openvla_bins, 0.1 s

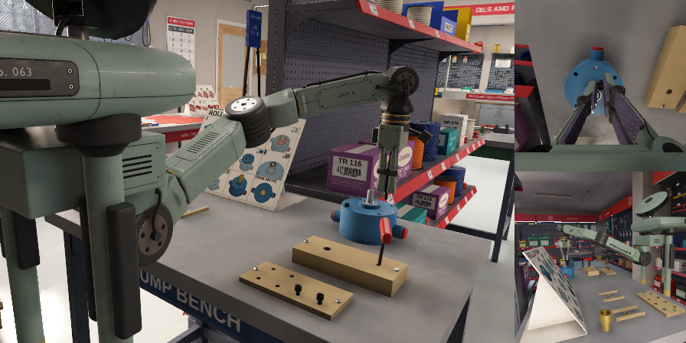R 318 32 980, -4 97 23, -53 18 -83, 10. Base. Camera 399, 3 -97 -24

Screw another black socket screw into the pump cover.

134 127 136 129 118 125 0 128 128 128
